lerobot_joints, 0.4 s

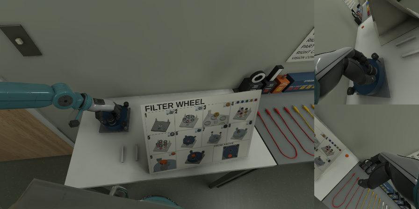R joints 39 57 5 99 71 -98 -11, 468 -438 343, 0 0 -100, 92 39 0, 34, tips 15 22 125, 24 72 125, 6 71 125. L joints 85 67 -118 106 84 -21 -13, 419 279 81, -1 1 -100, -64 77 1, 39, tips 16 -20 124, 23 -74 125, 6 -74 125. Torso joints 373. Base. Head 10 52. Camera 121 13 622, 60 11 -79, 18 -98 0
{"right_j1.pos": 39.3, "right_j2.pos": 56.6, "right_j3.pos": 5.2, "right_j4.pos": 99.4, "right_j5.pos": 71.1, "right_j6.pos": -97.8, "right_j7.pos": -11.3, "right_grip.pos": 36, "right_thumb_x.pos": 15.2, "right_thumb_y.pos": 22.0, "right_thumb_z.pos": 124.6, "right_index_x.pos": 24.2, "right_index_y.pos": 71.7, "right_index_z.pos": 125.5, "right_middle_x.pos": 6.1, "right_middle_y.pos": 71.2, "right_middle_z.pos": 125.2, "left_j1.pos": 85.2, "left_j2.pos": 67.2, "left_j3.pos": -117.9, "left_j4.pos": 106.4, "left_j5.pos": 83.6, "left_j6.pos": -20.6, "left_j7.pos": -13.3, "left_grip.pos": 40, "left_thumb_x.pos": 15.7, "left_thumb_y.pos": -20.2, "left_thumb_z.pos": 124.3, "left_index_x.pos": 23.4, "left_index_y.pos": -73.9, "left_index_z.pos": 125.3, "left_middle_x.pos": 6.3, "left_middle_y.pos": -73.9, "left_middle_z.pos": 125.3, "t1.pos": 373.2, "forward.pos": 0.0, "left.pos": 0.0, "turn_left.pos": 0.0, "pan.pos": 10.3, "tilt.pos": 52.1}

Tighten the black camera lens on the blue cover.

{"right_j1.pos": 39.2, "right_j2.pos": 56.6, "right_j3.pos": 5.2, "right_j4.pos": 99.4, "right_j5.pos": 71.1, "right_j6.pos": -97.8, "right_j7.pos": -11.3, "right_grip.pos": 36, "right_thumb_x.pos": 15.4, "right_thumb_y.pos": 22.1, "right_thumb_z.pos": 124.3, "right_index_x.pos": 23.8, "right_index_y.pos": 71.6, "right_index_z.pos": 125.2, "right_middle_x.pos": 6.2, "right_middle_y.pos": 71.0, "right_middle_z.pos": 125.2, "left_j1.pos": 64.5, "left_j2.pos": 70.0, "left_j3.pos": -95.4, "left_j4.pos": 115.3, "left_j5.pos": 38.1, "left_j6.pos": -33.8, "left_j7.pos": 42.7, "left_grip.pos": 40, "left_thumb_x.pos": 14.7, "left_thumb_y.pos": -20.1, "left_thumb_z.pos": 124.3, "left_index_x.pos": 23.4, "left_index_y.pos": -73.7, "left_index_z.pos": 125.3, "left_middle_x.pos": 6.3, "left_middle_y.pos": -74.2, "left_middle_z.pos": 125.2, "t1.pos": 373.2, "forward.pos": 0.1, "left.pos": -0.1, "turn_left.pos": 0.0, "pan.pos": 10.3, "tilt.pos": 52.1}
